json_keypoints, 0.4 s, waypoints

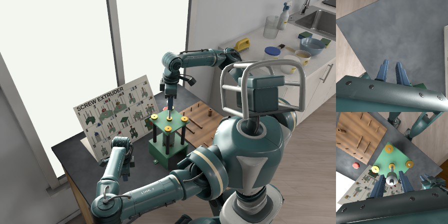R 378 69 335, 1 0 -100, -75 66 -1, 38. L 352 340 85, 1 0 -100, 84 -54 1, 22. Base. Camera -268 654 1090, 55 -49 -68, -65 -76 2
{"right": {"points": [377.2, 69.0, 454.6, 400.3, 49.6, 334.9, 356.6, 88.0, 334.4]}, "left": {"points": [350.0, 340.5, 204.5, 369.3, 329.0, 84.8, 334.2, 351.7, 84.3]}, "base": [0.0, 0.0, 0.000]}

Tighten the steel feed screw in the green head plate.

{"right": {"points": [377.0, 68.7, 454.1, 385.9, 61.8, 334.2, 370.7, 75.1, 334.0]}, "left": {"points": [351.5, 341.2, 204.8, 370.3, 329.0, 85.1, 335.2, 351.7, 84.6]}, "base": [0.4, 0.6, 0.000]}
